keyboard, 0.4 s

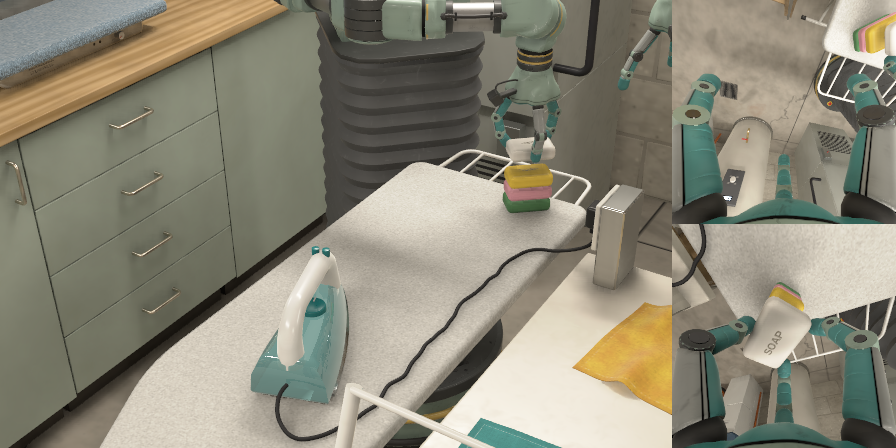R 314 794 1558, 0 100 0, -10 0 100, 64, tips 0 -44 147, 33 19 146, -33 19 146. L 546 676 1555, 0 100 0, -99 0 -17, 142, tips 0 82 147, 71 -41 147, -71 -41 147. Camera 1799, -2 52 85, 100 4 0

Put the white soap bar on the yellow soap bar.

R> d1 f17 w1 x15
